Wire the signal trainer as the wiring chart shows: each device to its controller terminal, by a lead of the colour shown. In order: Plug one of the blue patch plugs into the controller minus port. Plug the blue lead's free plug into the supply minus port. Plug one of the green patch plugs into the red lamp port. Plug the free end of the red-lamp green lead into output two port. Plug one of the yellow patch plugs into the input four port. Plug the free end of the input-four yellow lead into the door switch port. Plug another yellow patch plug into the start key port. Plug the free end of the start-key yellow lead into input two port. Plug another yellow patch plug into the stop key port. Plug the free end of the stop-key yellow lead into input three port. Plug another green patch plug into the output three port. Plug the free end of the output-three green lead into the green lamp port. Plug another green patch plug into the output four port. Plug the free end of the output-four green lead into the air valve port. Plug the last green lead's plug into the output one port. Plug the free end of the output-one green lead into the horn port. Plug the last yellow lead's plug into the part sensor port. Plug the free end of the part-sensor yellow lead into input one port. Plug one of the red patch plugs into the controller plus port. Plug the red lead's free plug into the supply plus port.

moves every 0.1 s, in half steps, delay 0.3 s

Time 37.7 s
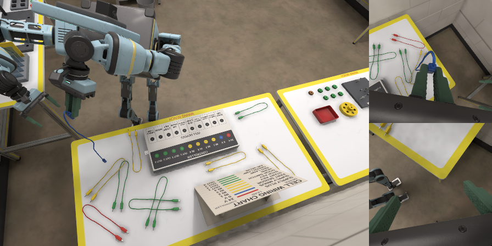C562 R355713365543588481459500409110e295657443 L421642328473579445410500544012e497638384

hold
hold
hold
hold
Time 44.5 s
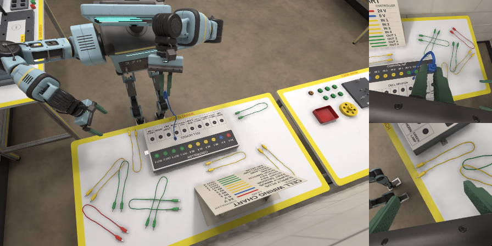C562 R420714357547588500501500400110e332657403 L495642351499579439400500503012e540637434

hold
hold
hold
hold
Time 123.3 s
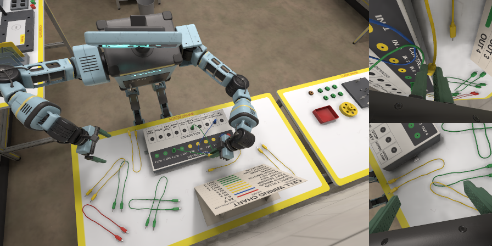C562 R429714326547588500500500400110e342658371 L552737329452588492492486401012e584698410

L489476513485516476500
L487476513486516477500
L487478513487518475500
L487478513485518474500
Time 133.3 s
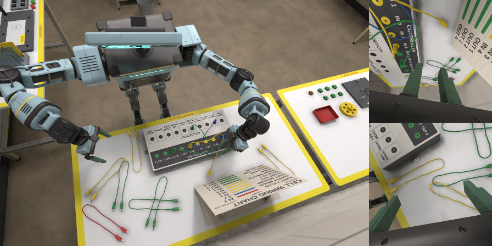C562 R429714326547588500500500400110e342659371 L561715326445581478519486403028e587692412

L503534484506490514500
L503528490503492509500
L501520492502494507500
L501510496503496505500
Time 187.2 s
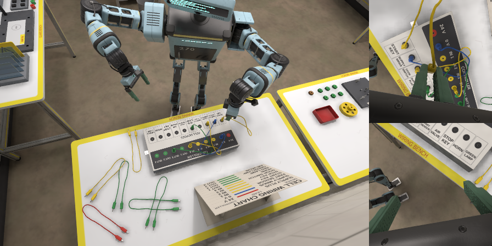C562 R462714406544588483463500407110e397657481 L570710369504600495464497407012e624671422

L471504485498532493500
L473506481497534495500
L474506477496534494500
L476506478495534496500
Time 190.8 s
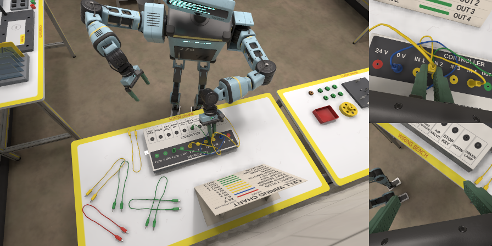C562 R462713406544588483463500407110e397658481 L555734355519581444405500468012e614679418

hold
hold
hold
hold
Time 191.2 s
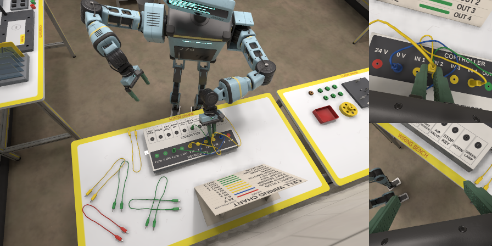C562 R462714406544588483463500407110e397658481 L555734355519581444405500468012e614680418

hold
L494500498
L487502496
L481504494
L479504493
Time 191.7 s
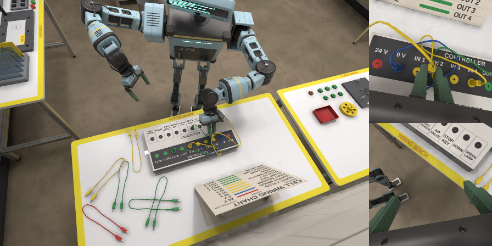C562 R462714406544588483463500407110e397658481 L555734355519581444405500468012e614680418

L478506491
L477510493
L485518495
L492524498
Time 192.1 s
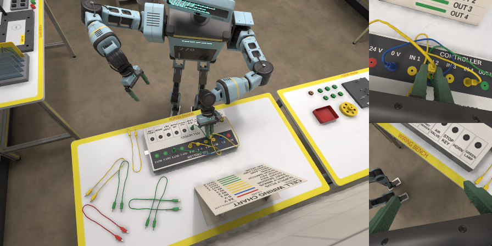C562 R462714406544588483463500407110e397658481 L551735353519581445405501468012e608681417

L498526499
L499526502
L500522500
L500516500
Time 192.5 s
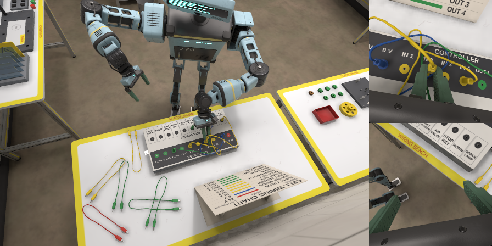C562 R462714406544588483463500407110e397658481 L548739352519581445405501468012e606683417

L500512500
L499508502
hold
hold
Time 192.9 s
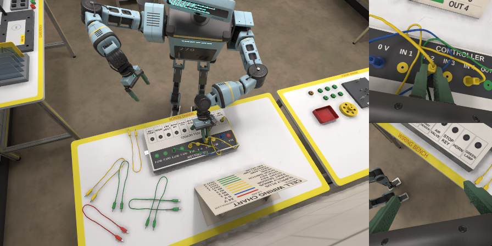C562 R462714406544588483463500407110e397658481 L548743352519581444405501468012e606685417

hold
L504502501
L505502504
L504502506
L505502504
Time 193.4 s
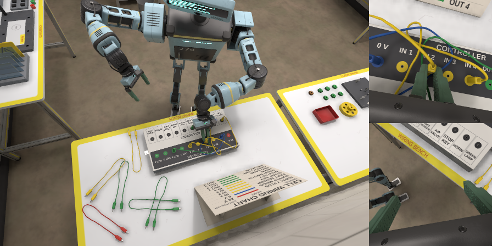C562 R462714406544588483463500407110e397658481 L548744353519581444405501468012e606685417

L504502501
L502504501
L500504500
L500506500
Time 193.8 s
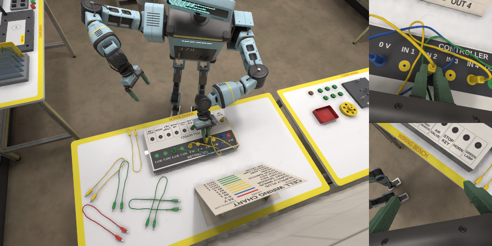C562 R462714406544588483463500407110e397658481 L549745354519581444405500468012e607686417

L500506500
L500506500
L500506500
hold
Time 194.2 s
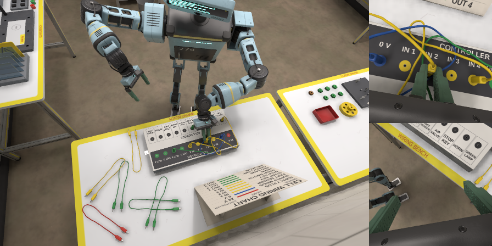C562 R462714406544588483463500407110e397658481 L549746354519581444405500468012e607686417

L500504500
hold
hold
L500508500
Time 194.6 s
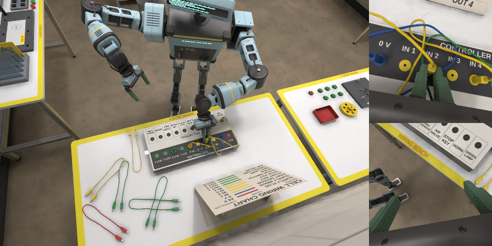C562 R462714406544588483463500407110e397658481 L549746354519581444405501468012e607686417

L500512500
L500516500
L500516500
L500520500
L500522500
L500522500
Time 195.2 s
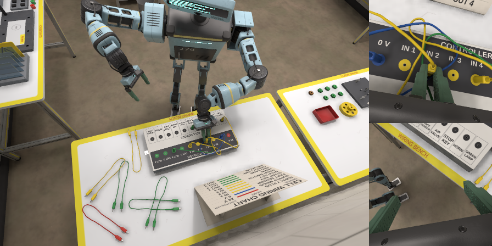C562 R462713406544588483463500407110e397658481 L549747354519581444405500468012e607687417

L500524500
hold
hold
hold
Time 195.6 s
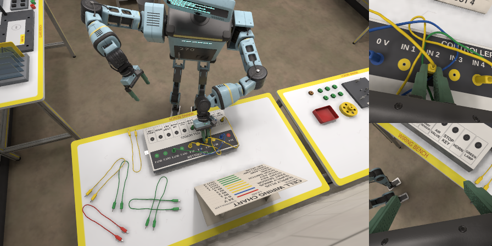C562 R462713406544588483463500407110e397658481 L549749354519580443405500468012e607688417

L500514500
L501504498504500501516
L500502500
hold
hold
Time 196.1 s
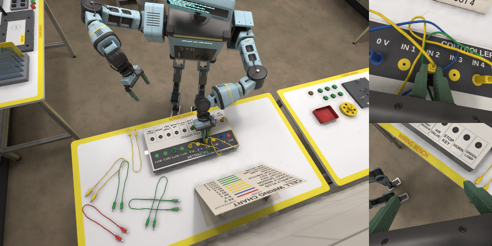C562 R462714406544588483463500407110e397658481 L549749354519580443405500468012e607688417

hold
L501500498
hold
hold
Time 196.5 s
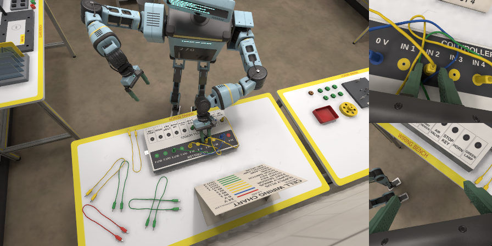C562 R462713406544588483463500407110e397658481 L549749354519581444405500468028e607688417

hold
L499492504
L497484510
L495472515
L494462519
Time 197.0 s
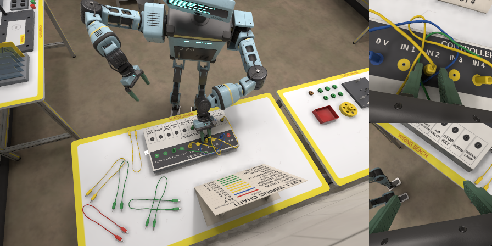C562 R462713406544588483463500407110e397658481 L549749354519581444405500468028e607688417

L493448523e506464502
L491438527
L491424527
L496412524500502500500
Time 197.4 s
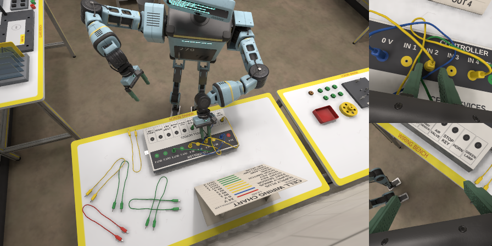C562 R462714406544588483463500407110e397658481 L548743357519581444405500468028e608685417

L509414526502506501500
L521418532504510499500
L542432539506518500500
L559448546506524500500
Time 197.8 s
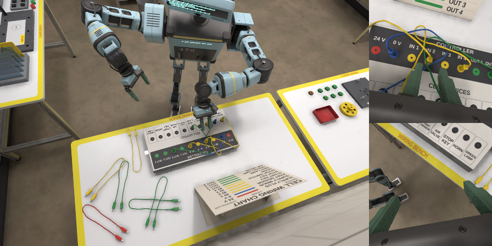C562 R462713406544588483463500407110e397658481 L547727362518581444405500469028e609675418

L570462550509530499500
L574468551509532499500
L574470551509532499500
L574472551511532499500
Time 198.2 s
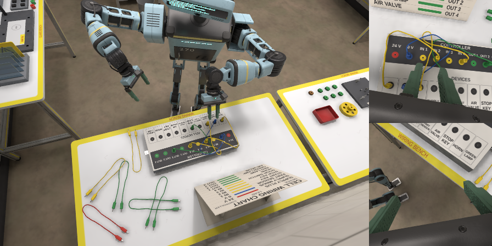C562 R462714406544588483463500407110e397658481 L557711372510583445401501484028e629667425

L576474552511534499500e590502567
L574474551510534501500
L569476547508530501500
L561482540509526499500
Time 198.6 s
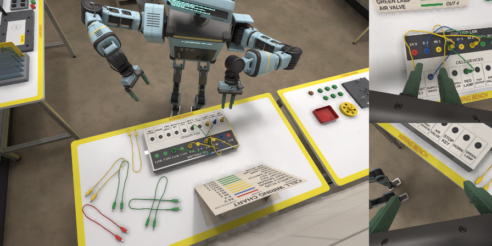C562 R462714406544588483463500407110e397658481 L571705382499586449400502506028e645667434

L550482533507522498500
L540486527506518500500
L531488522504512499500
L522492517503508499500
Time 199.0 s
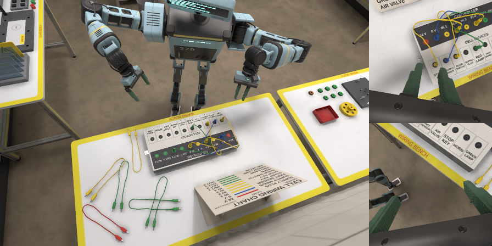C562 R462714406544588483463500407110e397657481 L586699392488589456404501529028e661669449

L512496510502506501500
hold
hold
hold
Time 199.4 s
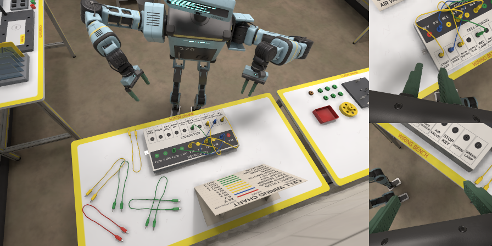C562 R462714406544588483463500407110e397657481 L593697397484590460408501539028e666671456

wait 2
B501499501
B502496503
B503492506
B504488508
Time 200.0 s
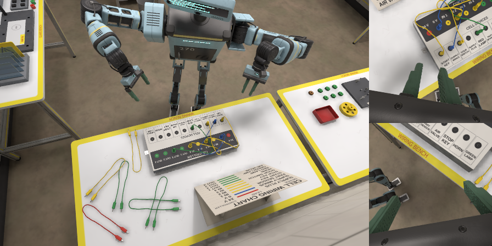C562 R462714406544588483463500407110e397657481 L594696398483590461408500540028e667671456

B505485511
B507482513
B508479515
B509476516
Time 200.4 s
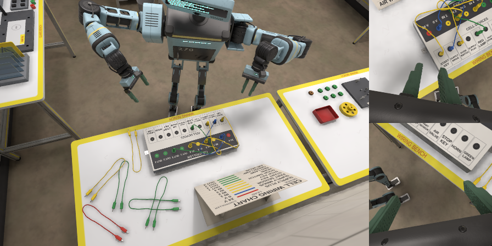C562 R460713403544588484465500406110e394657476 L592696397484590460408500538028e663671458

B510473518
B511471520
B511470523
B512468524
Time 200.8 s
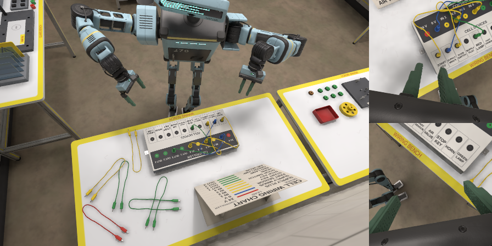C562 R456713397545588486469500405110e385657466 L588696397486590460406500534028e656671461

B513466524
B514464525
B514463526
B514462527
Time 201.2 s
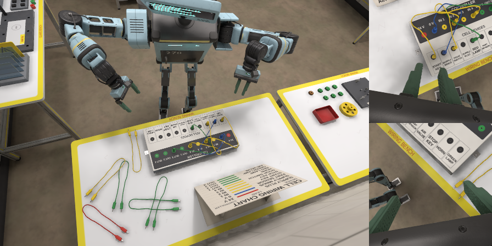C562 R451713387546588489476500403110e375657450 L583696397488590459404500527028e645671465

B515462528
B515462528
B515462527
B515462527
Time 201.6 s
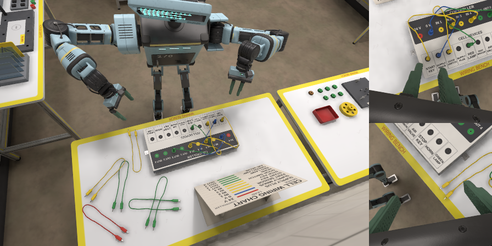C562 R446714377546588492483500401110e367657437 L577696396491590458402500520028e636671468

B514462527
B514463526
B513465525
B513466525
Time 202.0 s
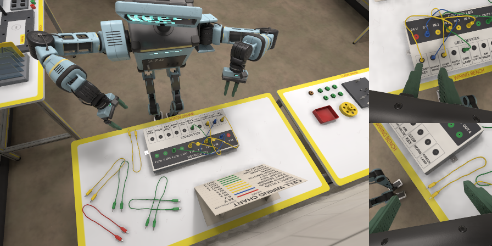C562 R441714362547588497492500400110e356657412 L569696393495590457401500511028e620671471

B512468524
B512470522
B511472519
B509474518
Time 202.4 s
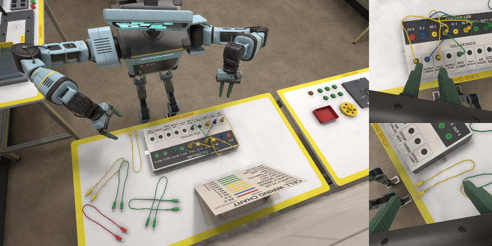C562 R438714352547588500499500400110e351657398 L564696392498590457400500504028e611671473

B508477516
B507480514
B506483512
B505486510
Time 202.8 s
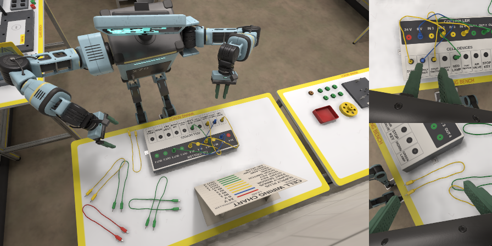C562 R436714342547588503505500400110e346657383 L559697389501590457400500498028e601671473

B504490508
B503493506
L502500501 B502496503
hold
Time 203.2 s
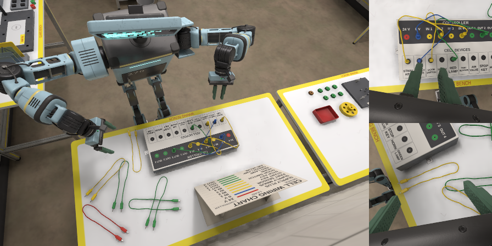C562 R434714336547588505509500400110e344657374 L556696388503590457400500494028e595671473

hold
hold
hold
R499500497500502500500
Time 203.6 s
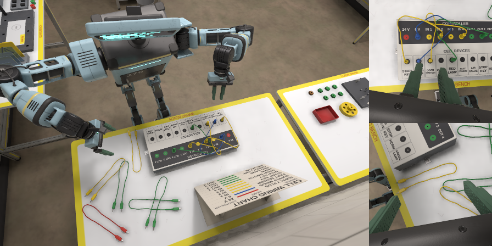C562 R435714334547588505510500401110e343657371 L556696387503590457400500493028e593671473

R498502493499504497500
R496504486495506496500
R493504481493510496500
R493502477492512493500
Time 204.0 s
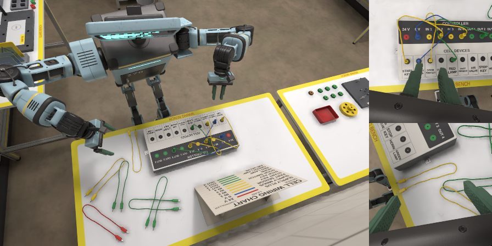C562 R435714334547588505510500400110e343657371 L556696388503590457400500493028e593671473

R490504474490514491500e483506513
R489506469491518489500
R488504465490520486500
R486504464488520486500e477516518
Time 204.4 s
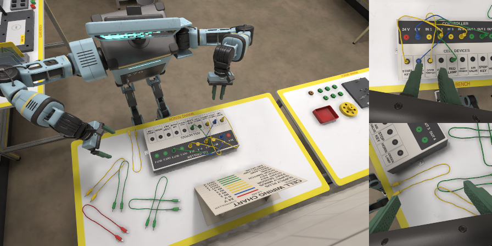C562 R433714330550586497503495400110e341659372 L556696388503590457400500493028e593671473

R486500464485520482500
R489498463484522478500e472522521
R488498465485522474500
R491496468486520472500e474530521
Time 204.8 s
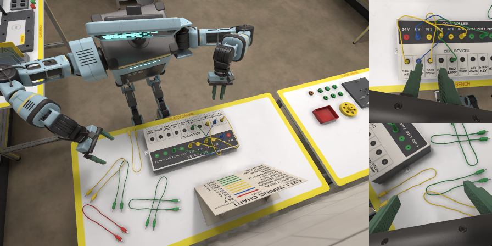C562 R431715323557580483488488401110e336662376 L556697388503590457400500493028e593671473

R494494473486518470500e476534522
R498486479486516466500e476540524
R504484487485512462500e476546522
R510478495484508459500e477550520
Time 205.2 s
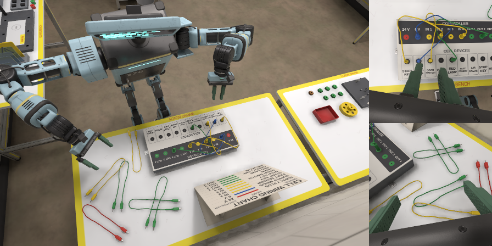C562 R428715315566566465470481407110e330668380 L556697388503590457400500493028e593671473

R511466499475502459500e481552519
R510456501463496465500
R509444499449492475500e492550512
R507438498438490484500e496544505
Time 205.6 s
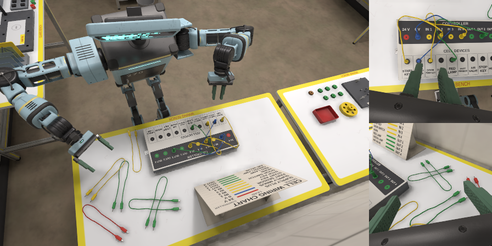C562 R429710312579536451455480413110e325680386 L556696388503590457400500493028e593670473

R506430502428490489500e499542502
R510424509422490494500e503542499 Le500498500
R513424519422492496500e508538494
R519420533409490494500e513542487 Le501494503
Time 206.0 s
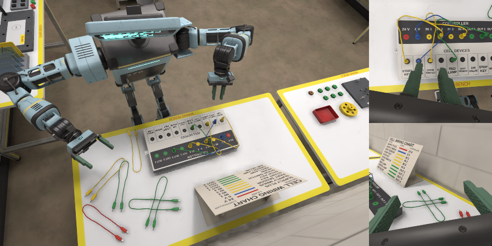C562 R431700312585506448454460421110e323688387 L556697388503590457400500493028e593671473

R528436549403488494500e519548481
R531454554415488496500
R530454562420488495500e522530476
R532468571420486495500
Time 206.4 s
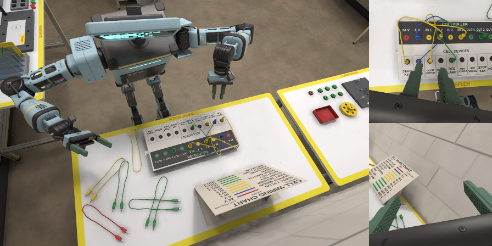C562 R434683317588472463457420459110e326698385 L556697388503590457400500493028e593671473

R534476578418484495500e529522469
R534488582420482493500e530514465
R533498586420480493500e532510464
R533512588422478494500e535508463
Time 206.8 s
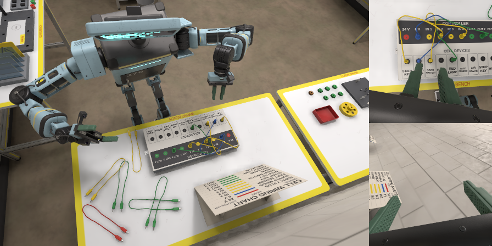C562 R440674329589456490456410503110e329704381 L556696388503590457400500493028e593671473

R529520585424476495500e538500462
R526532582424474495500e538498462
R522540576426472495500e538492462
R518548569427470498500e539486462
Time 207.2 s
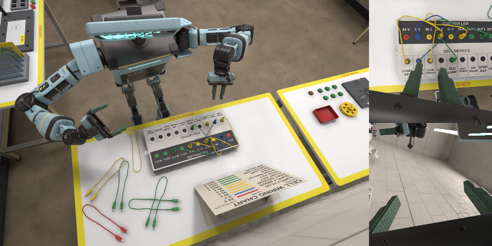C562 R448674348586459530449428547110e336706373 L556696388503590457400500493028e593670473

R513554559429470498500e539480464
R506558548434468498500e536476467
R501562536437466501500e537474470
R496560524439466501500e536470472 Le501502498
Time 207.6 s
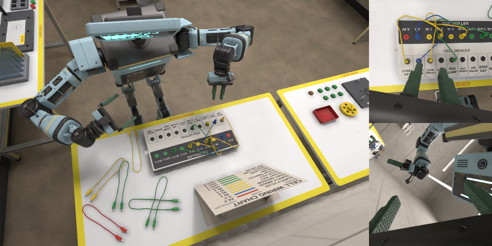C562 R453682365575484564435463566110e345705365 L556696388503590457400500493028e593670473

R491560514442468504500e531468474
R488558505446468506500e531468476
R485552495449468507500e530466478
R483546488453470508500e529464482
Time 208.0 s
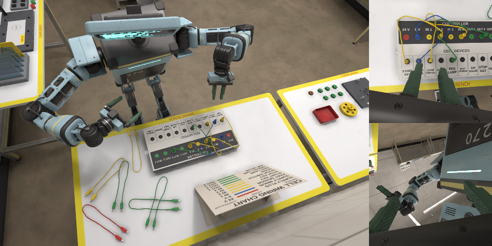C562 R453695373556519580419495558110e353699358 L556696388503590457400500493028e593670473

R481540481457472509500e526464485
R480532477461474511500
R481528475465476512500e522468490
R481522473467478511500
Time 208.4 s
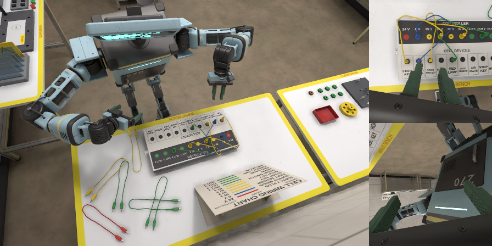C562 R450707373535552578407509536110e359692354 L556696388503590457400500493028e593671473

R481516473472480510500e516470495
R481514473475482511500
R485508476478486510500e512476495
R488506479482488509500
